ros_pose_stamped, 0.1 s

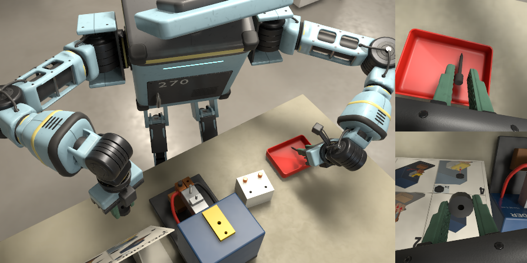R 513 -240 251, 0 -1 -100, -58 81 -1, 33. L 322 334 61, -65 -17 -74, -26 97 0, 20. Base. Camera 966 -173 1091, -60 14 -79, 21 98 2
right_pose: {position: {x: 0.5130, y: -0.2404, z: 0.2515}, orientation: {x: 0.307, y: -0.952, z: 0.003, w: 0.001}}
right_gripper: {position: 0.0328}
left_pose: {position: {x: 0.3225, y: 0.3340, z: 0.0613}, orientation: {x: 0.121, y: -0.926, z: 0.044, w: 0.355}}
left_gripper: {position: 0.0200}
base: {forward: 0.0000, left: 0.0000, turn_left: 0.000}

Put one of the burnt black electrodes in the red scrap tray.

right_pose: {position: {x: 0.5129, y: -0.2404, z: 0.2516}, orientation: {x: 0.307, y: -0.952, z: 0.003, w: 0.001}}
right_gripper: {position: 0.0237}
left_pose: {position: {x: 0.3222, y: 0.3350, z: 0.0613}, orientation: {x: 0.121, y: -0.926, z: 0.044, w: 0.355}}
left_gripper: {position: 0.0237}
